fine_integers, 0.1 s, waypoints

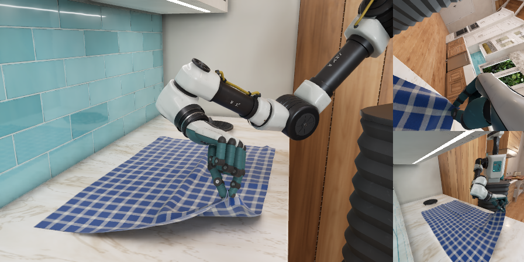R 510 -123 110, 26 50 -82, -51 80 32, 0, tips 14 40 124, 17 55 125, 7 45 65, -10 42 58, -21 41 52. Camera 825 321 376, -47 -84 -27, -87 49 0
50953,-12258,10990,-6387,25981,6203,0,1392,3970,12391,1659,5464,12526,685,4464,6502,-984,4202,5756,-2145,4103,5216

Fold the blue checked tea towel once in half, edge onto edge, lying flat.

48067,-15018,15573,-5333,26906,7607,0,1534,4480,12247,1739,4881,12336,684,4464,6515,-987,4194,5740,-2163,4231,5105
